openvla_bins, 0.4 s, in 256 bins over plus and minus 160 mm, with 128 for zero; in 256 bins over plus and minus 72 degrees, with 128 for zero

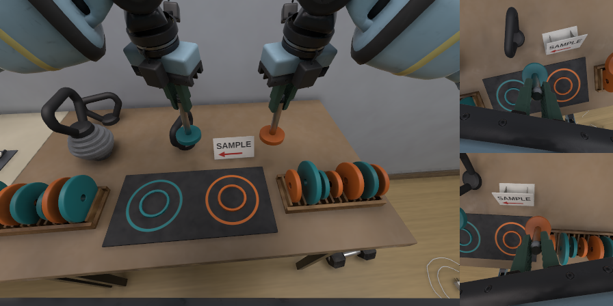R 104 -104 387, -6 51 86, 94 -26 22, 15. L -102 -104 385, 6 51 86, 94 27 -22, 15. Base. Head 0 50. Camera 1252, 0 -64 -77

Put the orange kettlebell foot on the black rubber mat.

128 128 128 128 128 128 0 128 128 128 128 128 128 0 64 162 134 128 128
